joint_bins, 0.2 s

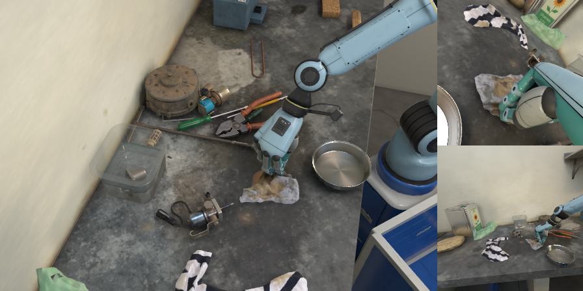R joints -72 -14 22 118 44 33 -71, 314 481 872, 0 0 -100, -34 94 0, 0, tips 18 46 149, 28 57 149, 8 59 150, -12 49 72, -25 48 65. Camera -247 953 1826, 57 -30 -77, -48 -88 -1

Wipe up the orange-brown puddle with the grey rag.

132 129 129 126 129 130 124 0 128 128 128 128 128 128 128 128 128 128 128 128 128 128 128
